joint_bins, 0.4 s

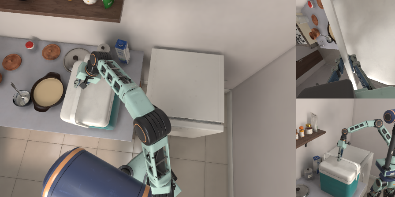R joints -56 36 32 79 21 57 23, 8 633 320, -54 30 -79, 56 -57 -60, 15. Torso joints 430. Camera 100 167 1157, 17 22 -96, 78 -62 0

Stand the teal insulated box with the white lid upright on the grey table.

131 129 128 131 129 126 125 0 128
